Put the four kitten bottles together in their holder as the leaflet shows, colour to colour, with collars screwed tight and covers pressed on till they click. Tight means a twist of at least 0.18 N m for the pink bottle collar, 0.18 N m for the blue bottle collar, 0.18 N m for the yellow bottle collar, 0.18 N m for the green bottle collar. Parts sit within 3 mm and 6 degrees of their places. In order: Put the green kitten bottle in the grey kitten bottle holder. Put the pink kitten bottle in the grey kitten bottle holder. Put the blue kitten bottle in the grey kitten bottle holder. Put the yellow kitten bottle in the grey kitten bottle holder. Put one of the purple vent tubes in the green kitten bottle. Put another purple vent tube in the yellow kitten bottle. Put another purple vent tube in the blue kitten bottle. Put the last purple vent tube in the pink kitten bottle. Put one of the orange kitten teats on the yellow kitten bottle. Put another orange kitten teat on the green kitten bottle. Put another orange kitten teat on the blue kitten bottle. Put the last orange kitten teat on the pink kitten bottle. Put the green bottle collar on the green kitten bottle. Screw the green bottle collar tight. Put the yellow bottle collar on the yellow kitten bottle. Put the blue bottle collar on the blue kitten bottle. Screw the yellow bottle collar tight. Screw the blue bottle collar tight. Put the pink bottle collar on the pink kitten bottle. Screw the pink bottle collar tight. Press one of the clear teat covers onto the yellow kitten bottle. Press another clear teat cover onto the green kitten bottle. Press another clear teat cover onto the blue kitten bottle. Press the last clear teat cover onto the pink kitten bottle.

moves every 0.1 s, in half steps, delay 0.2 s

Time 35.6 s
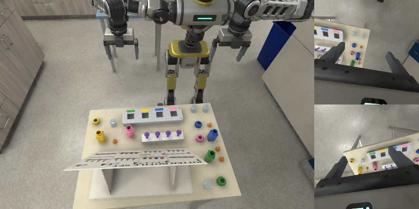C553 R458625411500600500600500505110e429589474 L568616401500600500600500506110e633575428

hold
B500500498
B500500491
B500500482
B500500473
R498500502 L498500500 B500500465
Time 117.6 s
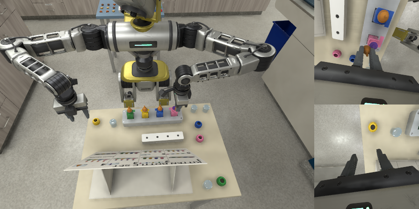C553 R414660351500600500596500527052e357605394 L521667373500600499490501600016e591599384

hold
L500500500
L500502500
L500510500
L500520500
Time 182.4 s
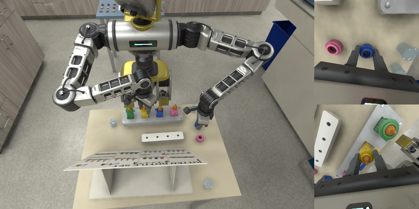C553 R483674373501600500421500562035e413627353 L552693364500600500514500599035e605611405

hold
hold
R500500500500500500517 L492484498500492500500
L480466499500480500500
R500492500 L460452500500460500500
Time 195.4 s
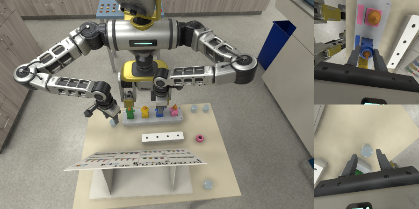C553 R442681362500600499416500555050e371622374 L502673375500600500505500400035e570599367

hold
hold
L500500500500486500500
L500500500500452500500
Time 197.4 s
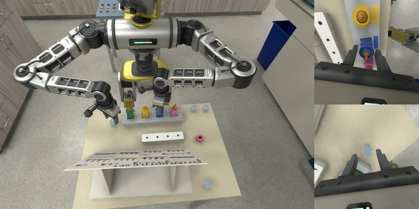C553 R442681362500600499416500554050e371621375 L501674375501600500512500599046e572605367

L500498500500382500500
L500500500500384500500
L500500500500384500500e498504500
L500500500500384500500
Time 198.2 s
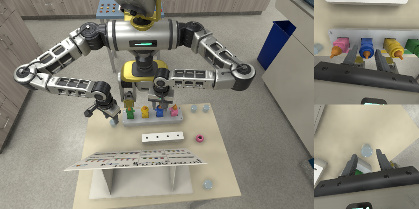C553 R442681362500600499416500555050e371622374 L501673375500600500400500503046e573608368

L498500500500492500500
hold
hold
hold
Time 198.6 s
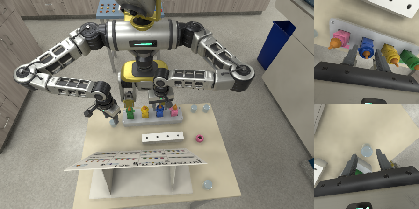C553 R442681362500600499416500555050e371622374 L501673375500600500401500483039e572609368

L500502500500514500500
L502502500500548500500
L502502500500582500500
L500502500500602500500e496486498
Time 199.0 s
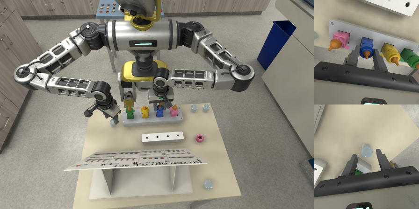C553 R442681362500600499416500554050e371622374 L501673375500600500400500491035e572609368

L500502500500612500500
L500502500500616500500
L502502500500616500500
L500502500500616500500
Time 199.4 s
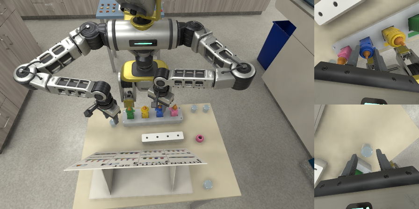C553 R442681362500600499416500555050e371621374 L501673375500600500421500562035e572607368

L500502500500616500500e496488498
L500502500498616500500
L500502500498618500500
L500502498500618500500
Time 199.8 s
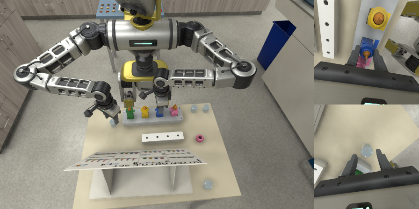C553 R442681362500600499416500554050e371622374 L501673375500600500495500600035e572605367

L500502498500616500500e494486498
L500502498500616500500
L500502500498616500500
L500502500500616500500
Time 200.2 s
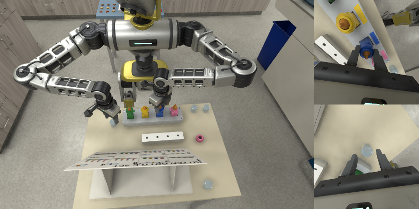C553 R442681362500600499416500555050e371621374 L501674375500600500572500569035e571603367

L500502500500616500500
L500502500500616500500
L500502500500618502500
L500502500500618500500e498488500
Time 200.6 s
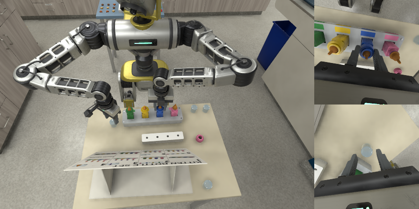C553 R442681362500600499416500555050e371621374 L502674375501600500600499492035e571601367

L498504500500616500500
L498504500500616500500
L500504500502608500500
L500504500502588500500
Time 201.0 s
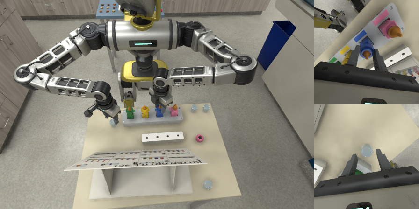C553 R442681362500600499416500554050e371622374 L501674375501600499559499419035e570599367

L500504500500562500500e500494500
L500504500500530500500
hold
hold
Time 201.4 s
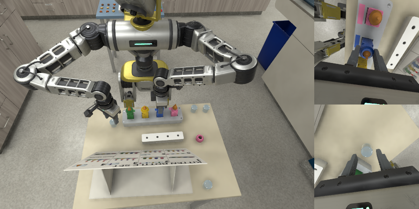C553 R442681362500600499416500554050e371622374 L501674375500600499506499400035e570598367

L500500500500500500500
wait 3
L500500500500500500514
L500500500500500500511
hold
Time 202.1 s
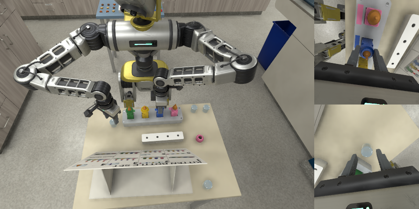C553 R442681362500600499416500555050e371622374 L501674375500600499504499400035e570598367

hold
hold
L500500500500476500500
L500502500502440500500
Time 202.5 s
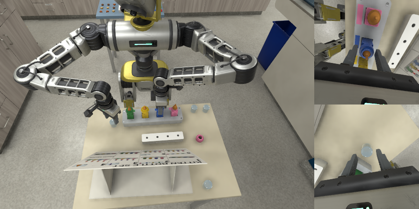C553 R442681362500600499416500555050e371622374 L501674375500600499504499400046e570598367

L500502500500410500500
L500502500500394500500
L500500500500388500500e500504500
L500500500500384500500
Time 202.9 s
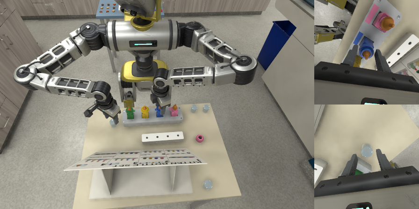C553 R442681362500600499416500555050e371622374 L501674375500600500550499414046e570599367

L500500500500384500500
L500500500500384500500
L500500500498384500500e500504500
L500500500498384500500
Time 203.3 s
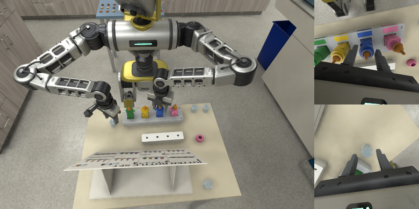C553 R442681362500600499416500555050e371622374 L502674375501600500598500480046e571601367

L500500500500384500500
L500500500500384502500
L500500500500384500500e502506500
L500500500500384500500
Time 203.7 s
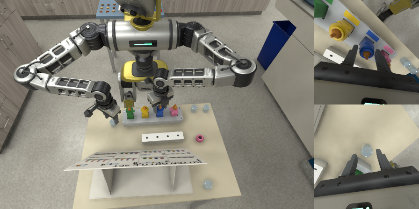C553 R442681362500600499416500554050e371622374 L501674375501600500579499561046e571602367

L500500500500384500500
L500500500500384500500e504508502
L500500500498384500500
L500500502498384500500
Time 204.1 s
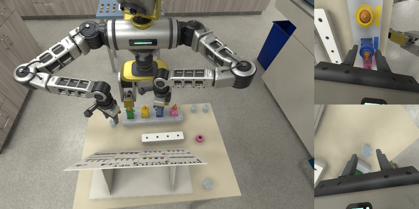C553 R442681362500600500416500554050e371621374 L501674375500600500506500600046e572605367

L500500500500384500500
L500500500500384500500e502506500
L500500500500384500500
L500500500500384500500
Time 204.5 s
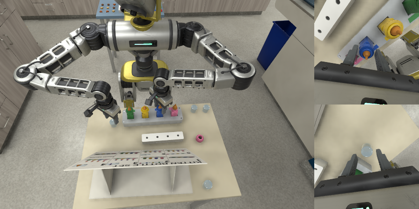C553 R442681362500600499416500554050e371622374 L501674375500600500429500570046e572607367

L500500500500398500500
L500500500500418500480e500502500
L500500500500448500500
L500500500500478500500
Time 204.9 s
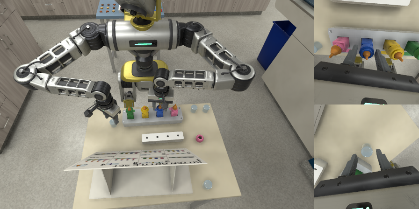C553 R442681362500600499416500555050e371622374 L501674375500600500400500500046e573609368

hold
hold
L500500500500524500500
L500500500500560500500
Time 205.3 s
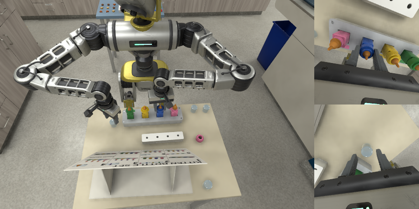C553 R442681362500600499416500554050e371622374 L501674375500600500401500483035e573609368

L500500500500588500500
L500500500500604500500
L500500500500612500500e494484498
L500500500500616500500
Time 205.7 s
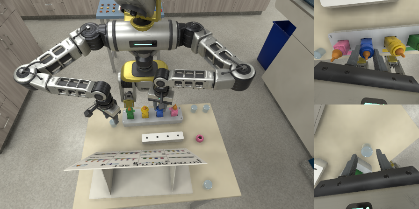C553 R442681362500600499416500554050e371622374 L501674375500600500405500530035e573608368

L500500500500616500500
L500500500500616500500
L500500500500616500500
L500502500500616500500e496484498
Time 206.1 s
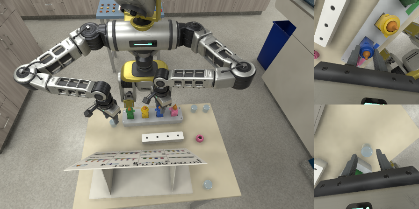C553 R442681362500600499416500555050e371622374 L501674375500600500459500591035e572606367

L500502500500616500500
L500500500500616500500
L500500500500616500500
L500500500500616500500
